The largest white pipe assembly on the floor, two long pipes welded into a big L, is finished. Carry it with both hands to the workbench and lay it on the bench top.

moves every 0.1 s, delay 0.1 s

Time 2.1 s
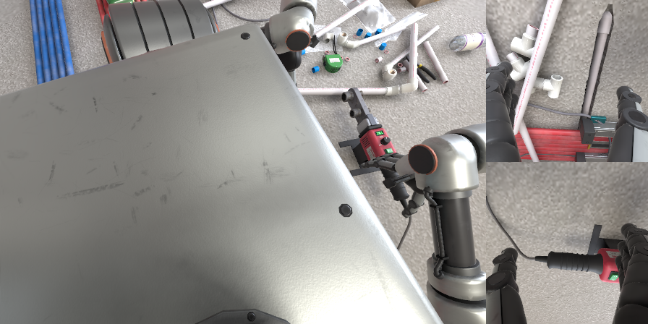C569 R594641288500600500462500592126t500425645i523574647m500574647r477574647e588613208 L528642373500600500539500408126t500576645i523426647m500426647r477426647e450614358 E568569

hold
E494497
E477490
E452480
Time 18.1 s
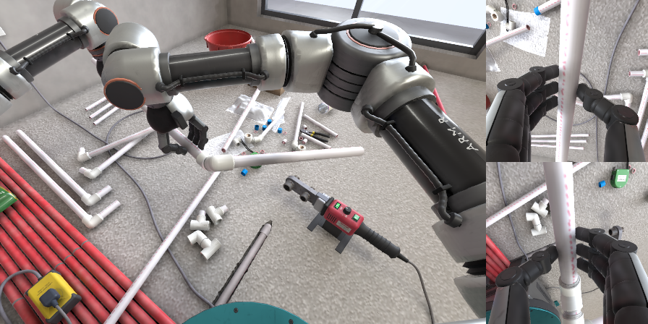C549 R462594348518597514574477564018t500481644i523517647m500517647r477517647e535538329 L416595401517597514426522436018t500520644i523484647m500484647r477484647e385551310 E495548

R477492494500504500500 L485493501500505500500
R482493496501503500500 L489493501
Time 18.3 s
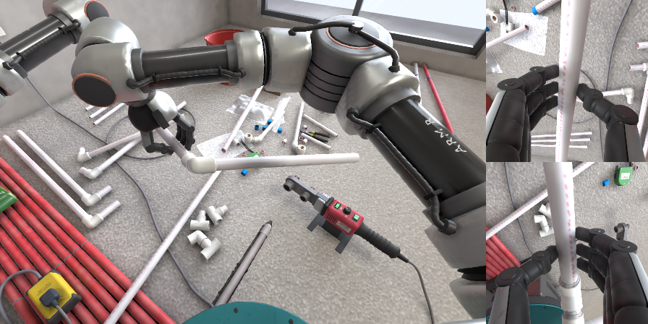C549 R456592346518597513576478560018t500481644i523517647m500517647r477517647e529537326 L412593401518597513423522440018t500520644i523484647m500484647r477484647e386550310 E495548

R487496497501502500500 L491496501500502500500
R493498498 L496497500
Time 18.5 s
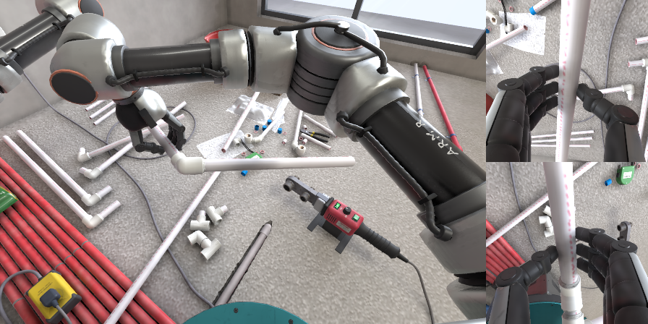C549 R452591346519597513578477559018t500481644i523517647m500517647r477517647e526536325 L410592402518597513423523441018t500520644i523484647m500484647r477484647e386549310 E495548

hold
Rt500523490m500482492r500482492
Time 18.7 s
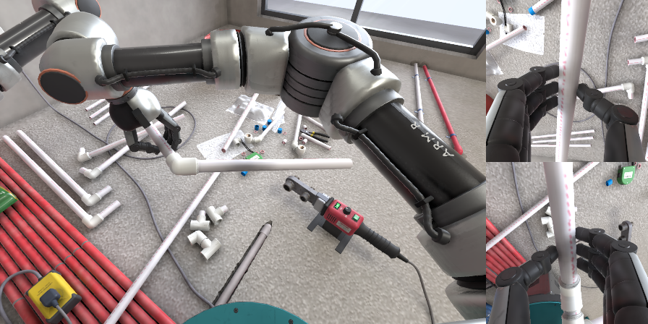C549 R451591345519597512578477558018t500481644i523517647m500517647r477517647e525536325 L409591402519597513422522442018t500520644i523484647m500484647r477484647e386549310 E495548

L500500500
R500499500
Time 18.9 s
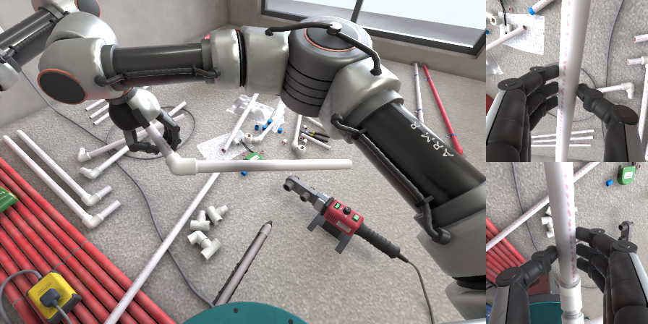C549 R451591345519597513578478558018t500481644i523517647m500517647r477517647e525536325 L409591402518597513422522442018t500520644i523484647m500484647r477484647e386549310 E495548

R500497500 L500498500
R500493500e500493499 L500494500e499495500
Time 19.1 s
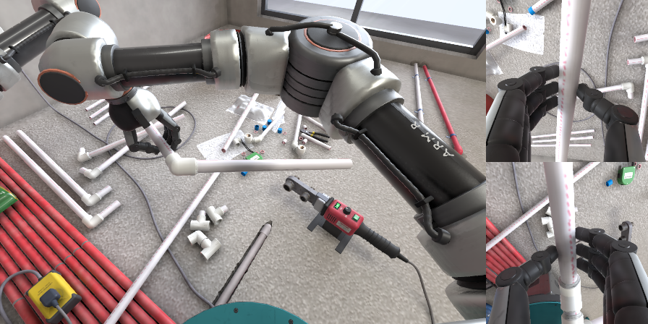C549 R451591345519597513578478558018t500481644i523517647m500517647r477517647e525536325 L409591402518597513422522442018t500520644i523484647m500484647r477484647e386549310 E495548

R500489500e500489500 L500489500e499490499
R500486500e500486500 L500486500e499486500
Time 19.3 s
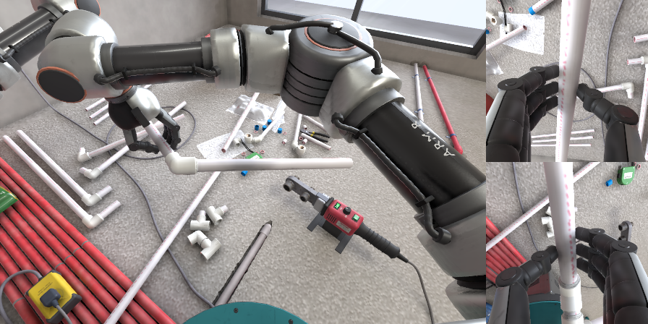C549 R451590345519597513578478558018t500481644i523517647m500517647r477517647e525535325 L409591402519597513422522442018t500520644i523484647m500484647r477484647e386548310 E495548

R500484500e500483500 L500484500e499483500
R500480500e499479499 L500479500e499480499
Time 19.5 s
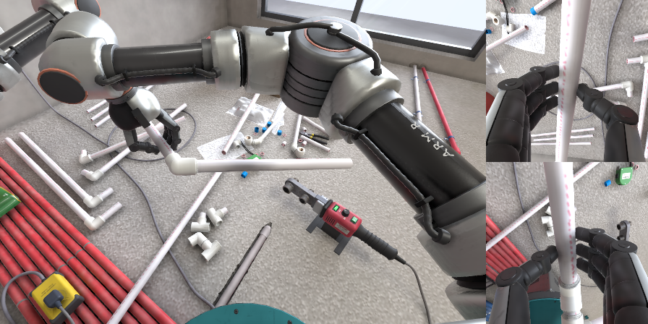C549 R451591345519597513578478558018t500481644i523517647m500517647r477517647e525537325 L409592402519597513422522442018t500520644i523484647m500484647r477484647e386550310 E495548

R500475500e499477499 L500475500e500478500
R500472500e499476499 L500473500e500476500
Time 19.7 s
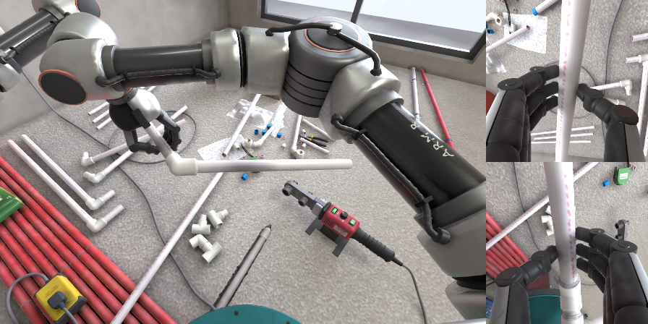C549 R451590345519597513578478558018t500481644i523517647m500517647r477517647e525536325 L409591402519597513422522442018t500520644i523484647m500484647r477484647e386549310 E495548

R500473499e499475499 L500473500e500476500
R500475499e499476499 L500476499e500477500
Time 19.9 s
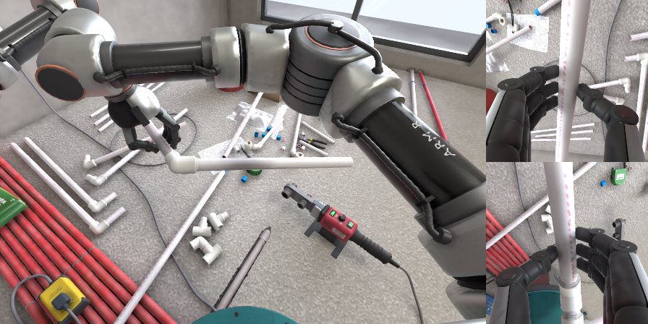C549 R451589345519597513578478558018t500481644i523517647m500517647r477517647e525534325 L409590402518597513422522442018t500520644i523484647m500484647r477484647e386547310 E495548

R500480500e499480499 L500481500e499480499
R500482500e500482500 L500482500e499483500
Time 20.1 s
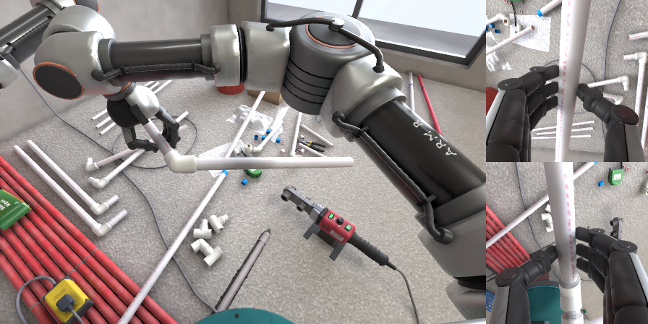C549 R451589345519597513578478558018t500481644i523517647m500517647r477517647e525535325 L409589402518597513422522442018t500520644i523484647m500484647r477484647e386548310 E495548

R500481500e500481500 L500480500e499481500
R500478500e499479500 L500478500e500479500
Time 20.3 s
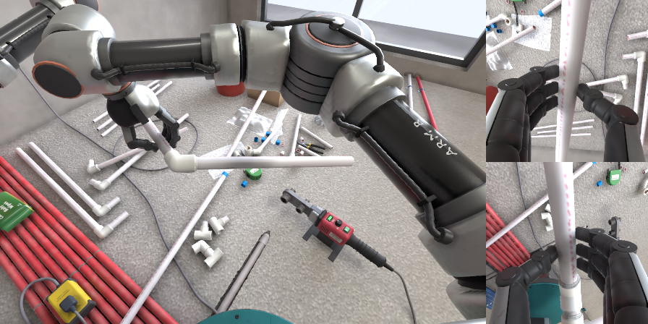C549 R451589345519597513578478558018t500481644i523517647m500517647r477517647e525534325 L409590401519597513422522442018t500520644i523484647m500484647r477484647e386547310 E495548

R500477500e499478499 L500478500e500478500
R500481500e499480500 L500482500e499481500
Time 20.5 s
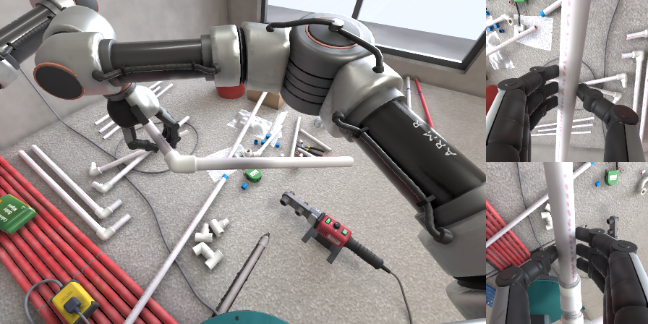C549 R451589345519597513578478558018t500481644i523517647m500517647r477517647e525535325 L409589402518597513422522442018t500520644i523484647m500484647r477484647e386548310 E495548

R500481500e500480500 L500481500e499481500
R500478500e500478500 L500478500e499479500
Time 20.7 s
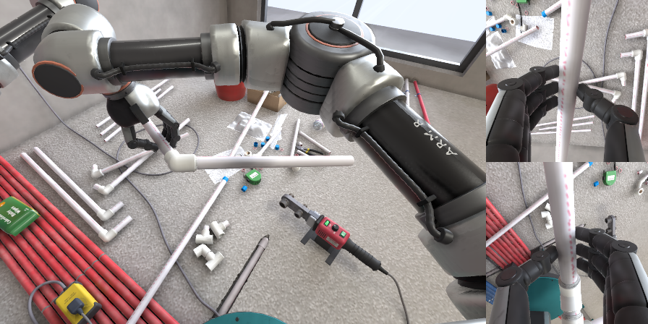C549 R451589345519597513578478558018t500481644i523517647m500517647r477517647e525535325 L409590402519597513422522442018t500520644i523484647m500484647r477484647e386549310 E495548

R500476500e499477499 L500476500e499478500
R500477500i500482492e499478499 L500477500e500478500
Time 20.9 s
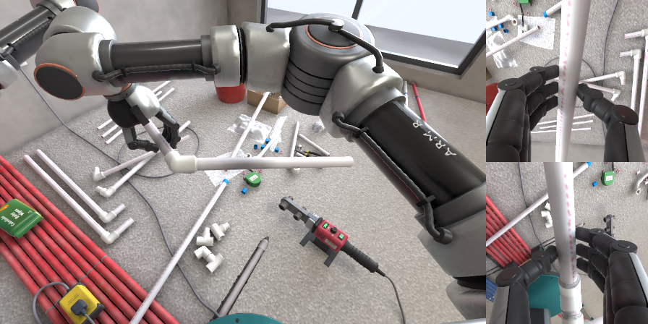C549 R451589345519597513578478558018t500481644i523517647m500517647r477517647e525534325 L409590402519597513422522442018t500520644i523484647m500484647r477484647e386547310 E495548

R500479500e500480500 L500480500e499480500
R500479499e500479500 L500479500e499480499
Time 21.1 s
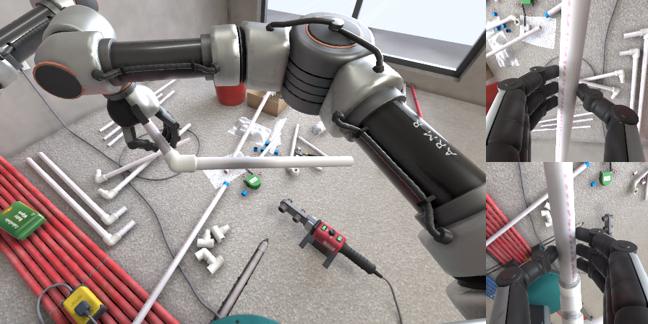C549 R451589345519597513578478558018t500481644i523517647m500517647r477517647e525535325 L409590402518597513422522442018t500520644i523484647m500484647r477484647e386548310 E495548

R500478499e499478500 L500478500t500476489i500518492m500518492e499478499
R500478500e499478499 L500478500e499478499
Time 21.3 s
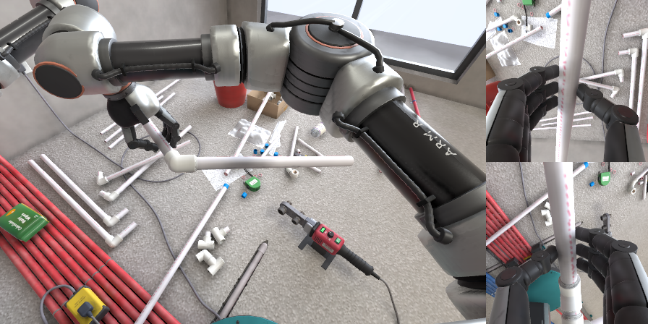C549 R451589345519597513578478558018t500481644i523517647m500517647r477517647e525534325 L409590402519597513422522442018t500520644i523484647m500484647r477484647e386547310 E495548

R500480500e500480500 L500480500e499480500
R500479500e500479500 L500479500e499480500
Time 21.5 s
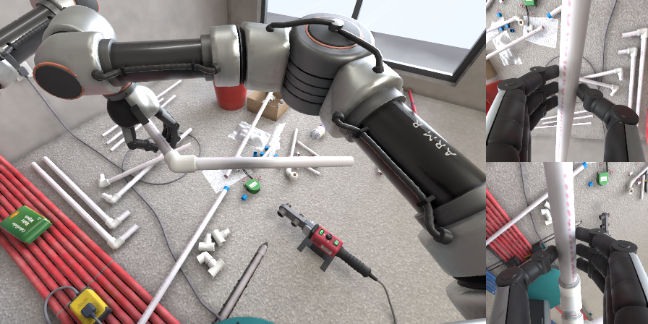C549 R451589345519597513578478558018t500481644i523517647m500517647r477517647e525534325 L409590402518597513422522442018t500520644i523484647m500484647r477484647e386547310 E495548

R500477500e500477499 L500477500e499478500
R500478499e500478499 L500479499e499479500
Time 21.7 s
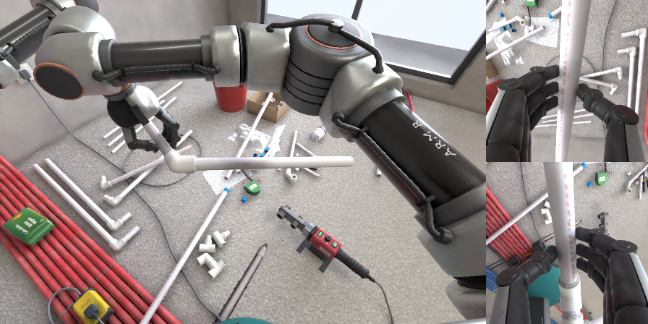C549 R451589345519597513578478558018t500481644i523517647m500517647r477517647e525534325 L409590402519597513422522442018t500520644i523484647m500484647r477484647e386547310 E495548

R500481499e500481500 L500481500e499481500
R500480500e500480500 L500480500e500480500
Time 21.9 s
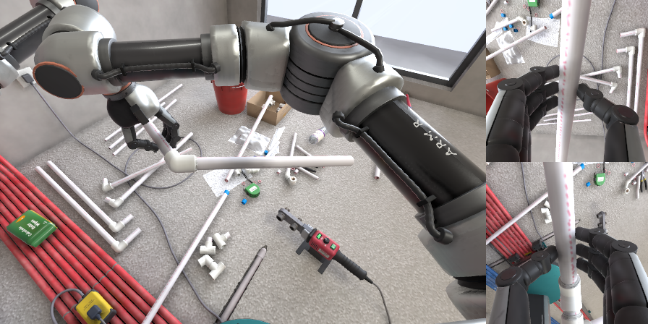C549 R451589345519597513578478558018t500481644i523517647m500517647r477517647e525534325 L409590401518597513422522442018t500520644i523484647m500484647r477484647e386547310 E495548

R500479500e500479500 L500479500e500480500
R500478500t500523491e499478500 L500478500e500479500
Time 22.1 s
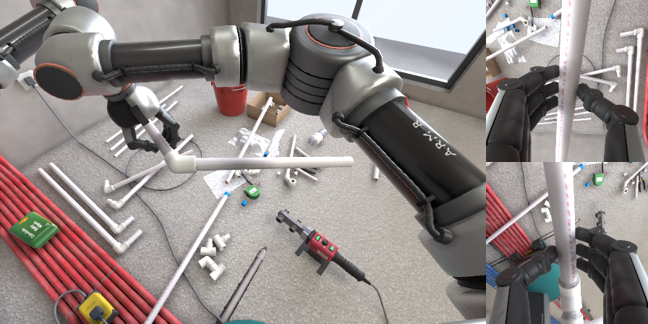C549 R451589345519597513578478558018t500481644i523517647m500517647r477517647e525534325 L409590401518597513422522442018t500520644i523484647m500484647r477484647e386547310 E495548

R500479500e500478500 L500480500e499479500
R500482500e500480500 L500482500e498480499
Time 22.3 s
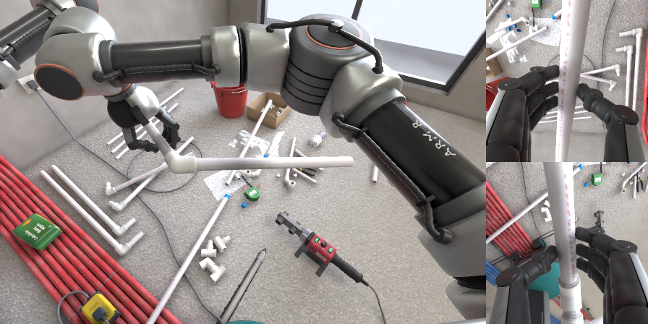C549 R451590345519597513578478558019t500480644i523517647m500517647r477517647e525536325 L409590402519597513422522442018t500520644i523484647m500484647r477484647e386549310 E495548

R500486500e500484500 L500486500e499484499
R500490500e500489500 L500490500e499489500
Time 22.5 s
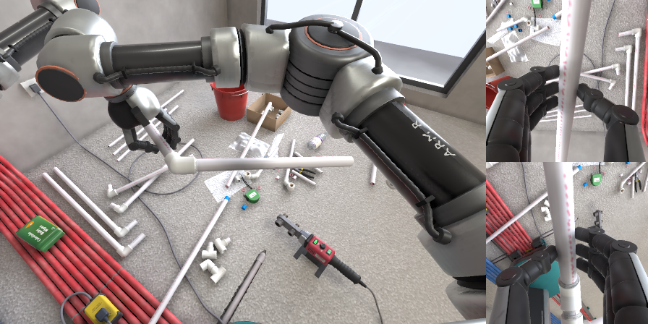C548 R451591345518597513578478558019t500480644i523517647m500517647r477517647e525536325 L409591402518597513422522442018t500520644i523484647m500484647r477484647e386549310 E495548

R500493500e500495500 L500494500
Re500497499
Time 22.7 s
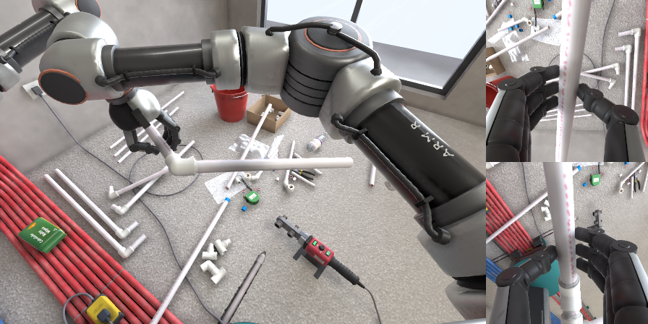C549 R451591345518597513578478558019t500480644i523517647m500517647r477517647e525537325 L409592402519597513422522442018t500520644i523484647m500484647r477484647e386550310 E495548

hold
hold
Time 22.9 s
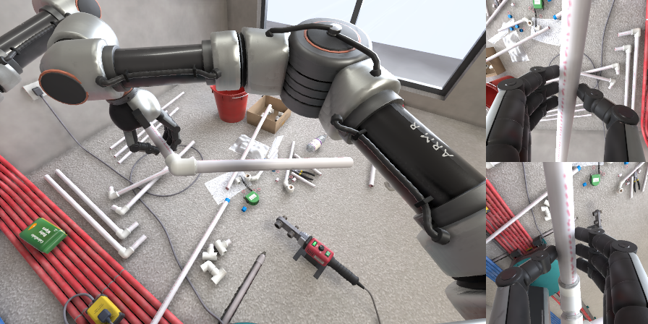C549 R451591345518597513578478558019t500480644i523516647m500517647r477517647e525536325 L409592402519597513422522442018t500520644i523484647m500484647r477484647e386550310 E495548

hold
hold
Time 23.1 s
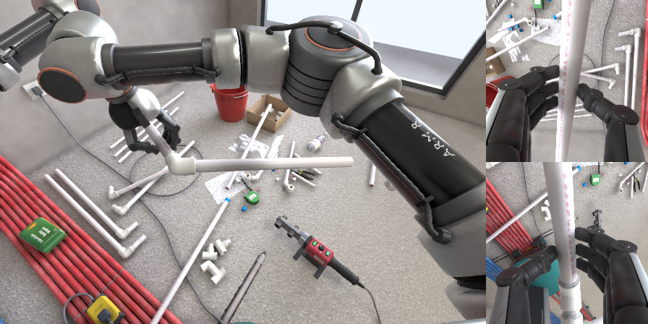C549 R451591345518597513578478558019t500480644i523516647m500517647r477517647e525536325 L409591402519597513422523442018t500520644i523484647m500484647r477484647e386549310 E495548

hold
R500497500 L500496499
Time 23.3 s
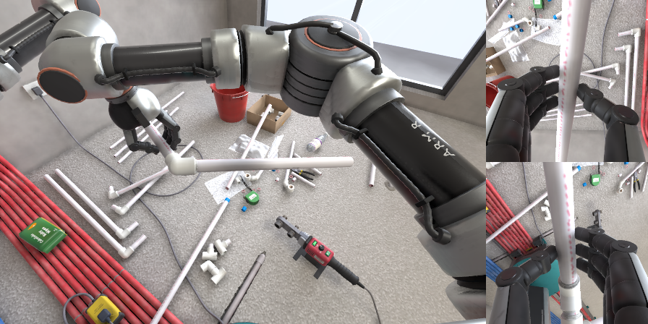C549 R451591345518597513578478558019t500480644i523517647m500517647r477517647e525536325 L409591402519597513422522442018t500520644i523484647m500484647r477484647e386549310 E495548

R500493499e499492500 L500492499e499492499
R500488499e500487500 L500489500e499487500
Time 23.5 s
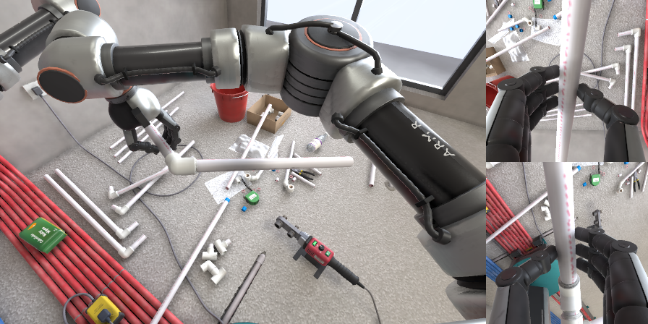C549 R451591345519597512578478558019t500480644i523516647m500517647r477516647e525536325 L409591401519597513422522442018t500520644i523484647m500484647r477484647e386549310 E495548

R500485500e499485500 L500485500e500485500
R500482500e499483499 L500482500e500483500
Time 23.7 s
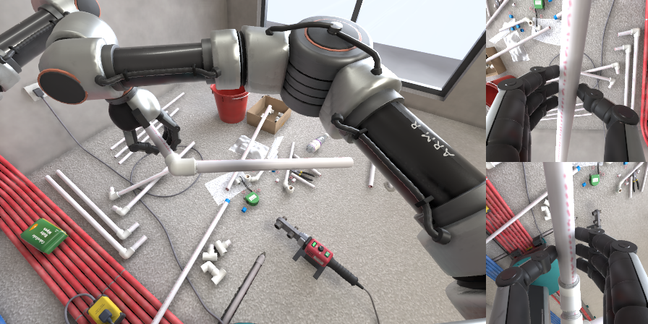C549 R451591345518597513578478558019t500480644i523516647m500516647r477516647e525536325 L409592402519597513422522442018t500520644i523484647m500484647r477484647e386549310 E495548

R500478500e500479499 L500479500e500479500
R500475499e500476499 L500475499e500477500
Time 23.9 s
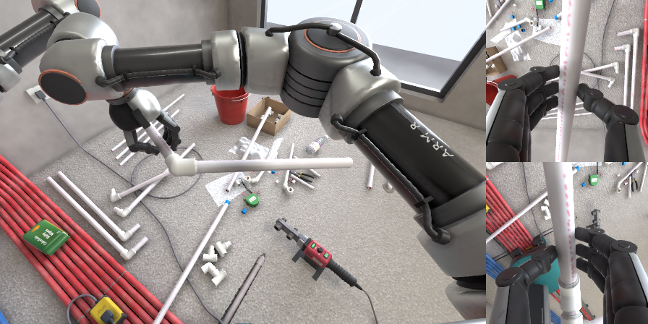C549 R451590345518597513578478558019t500480644i523516647m500516647r477516647e525536325 L409591402519597513422522442018t500520644i523484647m500484647r477484647e386549310 E495548

R500472499e499475499 L500471499e501475500
R500475500e499477499 L500475500e501478500
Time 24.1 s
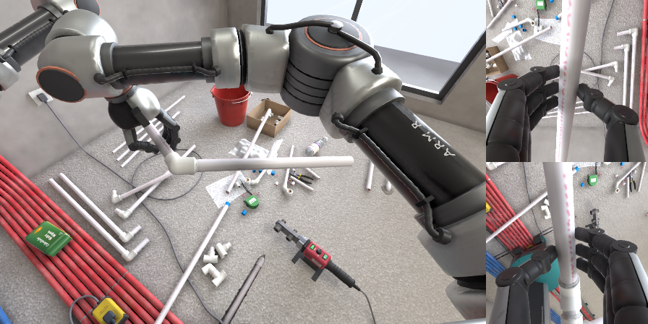C549 R451590345518597513578478558019t500480644i523516647m500516647r477516647e525534325 L409590401519597513422522442018t500520644i523484647m500484647r477484647e386547310 E495548

R500477500e499478499 L500479500e501479500
R500480500e500480500 L500481500e500481500
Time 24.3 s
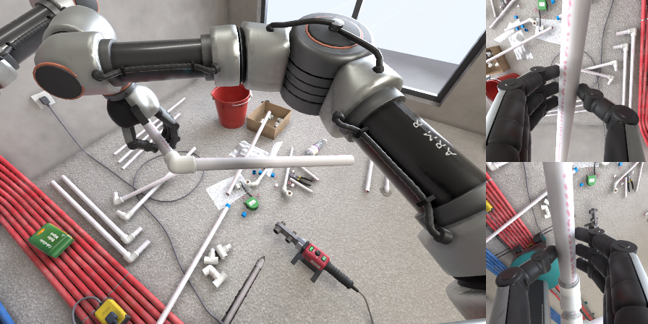C549 R451589345518597513578478558019t500480644i523516647m500516647r477516647e525534325 L409590402519597513422522442018t500520644i523484647m500484647r477484647e386547310 E495548

R500480500e500480500 L500480500e500480500
R500479500e500479500 L500479500e500479500
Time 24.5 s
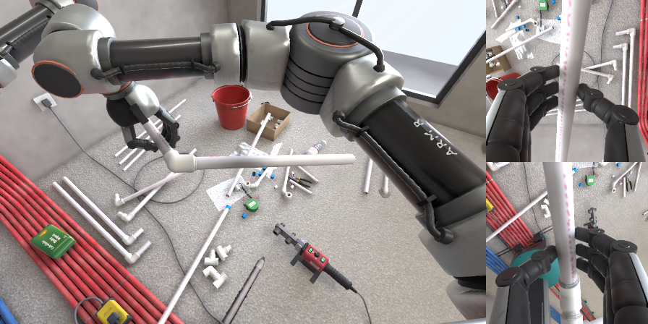C549 R451589345518597513578478558019t500480644i523516647m500516647r477516647e525535325 L409590402519597513422523442018t500520644i523484647m500484647r477484647e386549310 E495548

R500477500e499477499 L500477500e500478500
R500478499e499478499 L500478500e500478500
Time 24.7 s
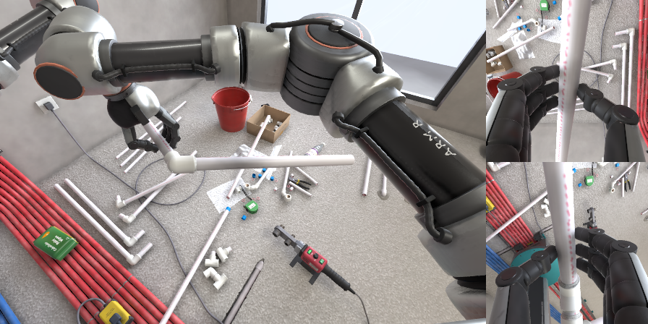C549 R451589345518597513578478558019t500480644i523516647m500516647r477516647e525534325 L409590402519597513422523442018t500520644i523484647m500484647r477484647e386547310 E495548

R500480499e500480500 L500480500e500480500
R500479500e500479500 L500479500e499480500
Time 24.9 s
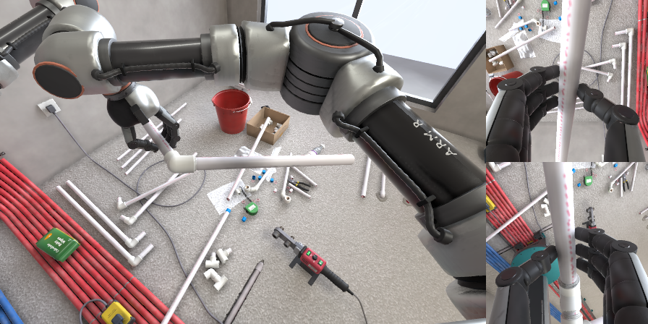C549 R451589345518597513578478558019t500480644i523516647m500516647r477516647e525535325 L409590402519597513422523442018t500520644i523484647m500484647r477484647e386548310 E495548

R500477500e500477500 L500477500e499478500
R500476499e500477499 L500477499e500478500
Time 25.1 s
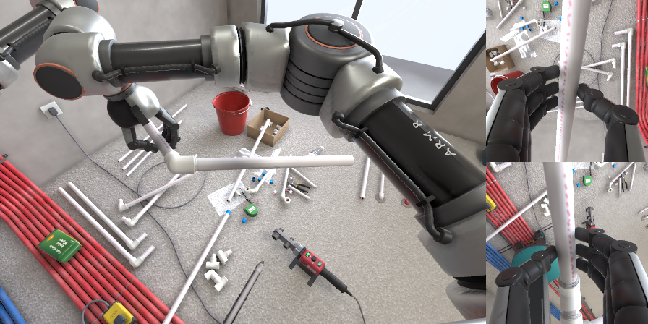C549 R451589345518597513578478558019t500480644i523516647m500516647r477516647e525535325 L409590402519597513422523442018t500520644i523484647m500484647r477484647e386549310 E495548

R500478499e500479499 L500479499e500480500
R500481500e500481500 L500481500e500481500
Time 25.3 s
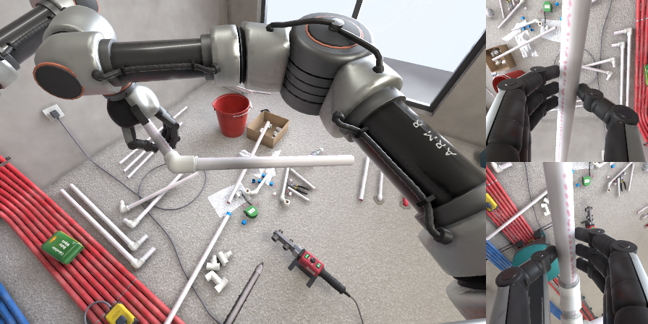C549 R451589345518597513578478558019t500480644i523516647m500516647r477516647e525535325 L409589401519597513422522442018t500520644i523484647m500484647r477484647e386548310 E495548

R500480500e500480500 L500479500e500479500
R500478500e500478500 L500478500e500478500
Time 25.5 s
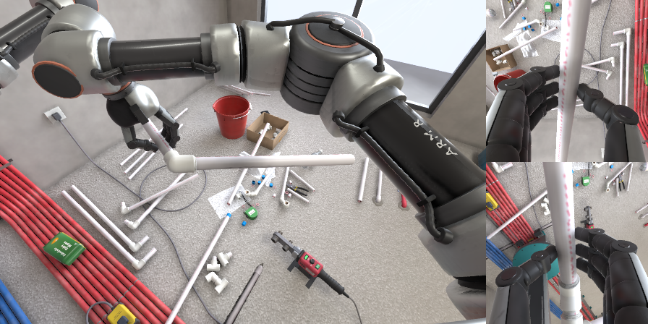C549 R451589345518597513578478558019t500480644i523516647m500516647r477516647e525534325 L409590401519597513422522442018t500520644i523484647m500484647r477484647e386547310 E495548

R500477500e499478499 L500478500e500478500
R500480500e499479500 L501480500e500480500
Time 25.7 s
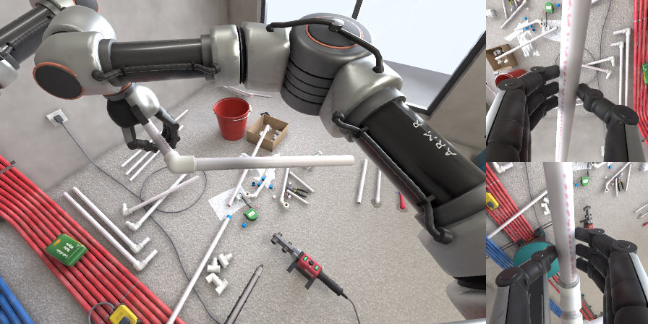C549 R451589345518597513578478558019t500480644i523516647m500516647r477516647e525534325 L409590402519597513422522442018t500520644i523484647m500484647r477484647e386547310 E495548

R500479500e500479500 L500479500e500480500
R500477500e500478500 L500478500e499478500
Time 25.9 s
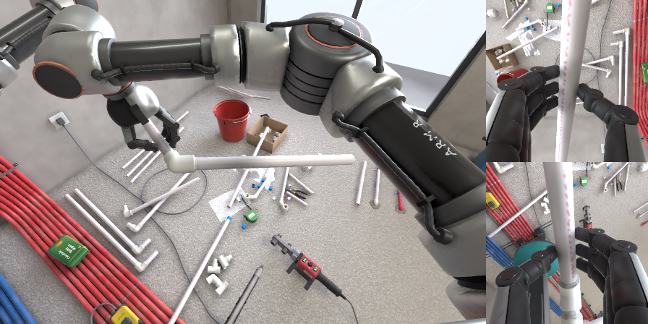C549 R451589345518597513578478558019t500480644i523516647m500516647r477516647e525536325 L409590402519597513422523442018t500520644i523484647m500484647r477484647e386549310 E495548

R500477499e500477499 L500478499e499478500
R500479499e500478499 L500478499e499479500
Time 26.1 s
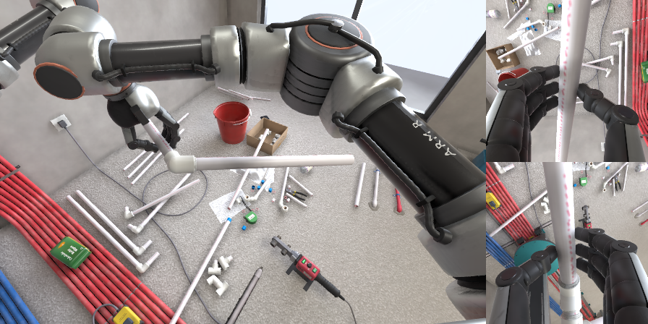C549 R451589345518597513578478558019t500480644i523516647m500516647r477516647e525534325 L409590402519597513422523442018t500520644i523484647m500484647r477484647e386547310 E495548

R500479500e500479500 L500478500e500479500
R500478500e500478500 L500479500e500479500
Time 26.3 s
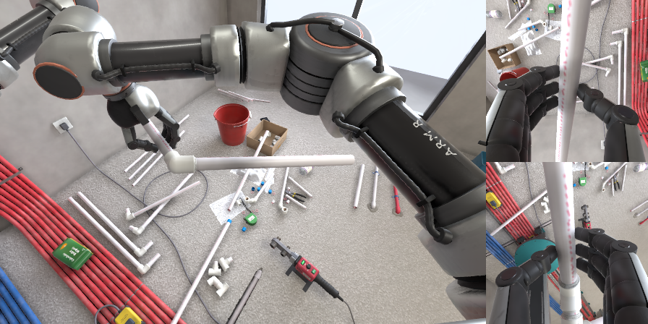C549 R451589345518597513578478558019t500480644i523516647m500516647r477516647e525534325 L409590402519597513422523442018t500520644i523484647m500484647r477484647e386547310 E495548

R500478500e500478500 L500479500t500476490i500518492m500518492r500516494e500479500
R500480500e500479500 L500480500e499479500
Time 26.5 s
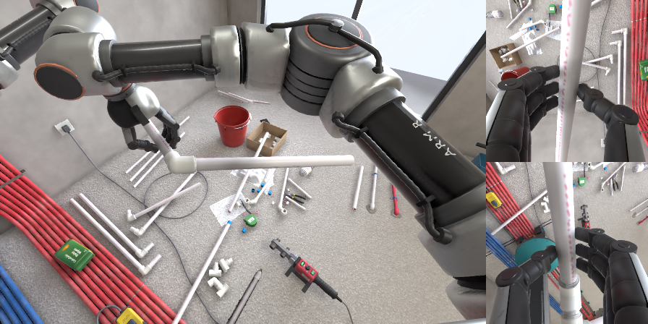C549 R451590345518597513578478558019t500480644i523516647m500516647r477516647e525536325 L409590402519597513422523442018t500520644i523484647m500484647r477484647e386549310 E495548

R500483499e500481500 L500483499e499481499
R500487499e500485500 L500488499e499486499
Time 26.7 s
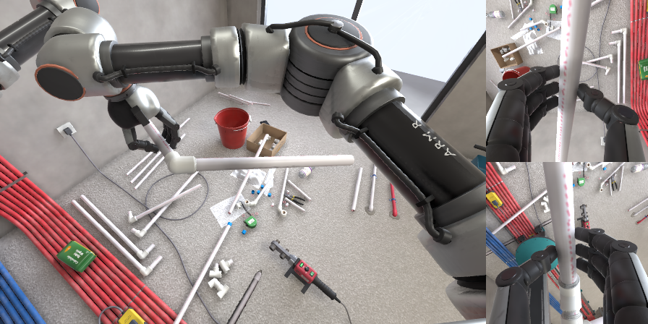C549 R451590345518597513578478558019t500480644i523516647m500516647r477516647e525535325 L409591402519597513422523442018t500521644i523484647m500484647r477484647e386548310 E495548

R500492500e500491500 L500492500e501491500
R500495500e500497500 L500495500
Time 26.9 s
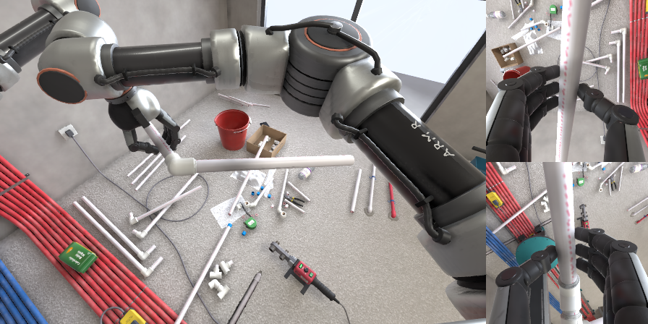C548 R451591345518597513578478558019t500480644i523516647m500516647r477516647e525536325 L409592402518597513422522442018t500521644i523484647m500485647r477485647e386550310 E495548

Re500497499
R500499500
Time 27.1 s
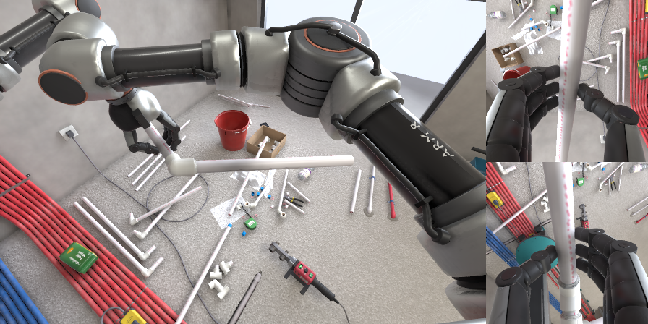C549 R451591345518597513578478558019t500480644i523516647m500516647r477516647e525536325 L409592401518597513422522442018t500521644i523484647m500485647r477485647e386550310 E495548

hold
hold
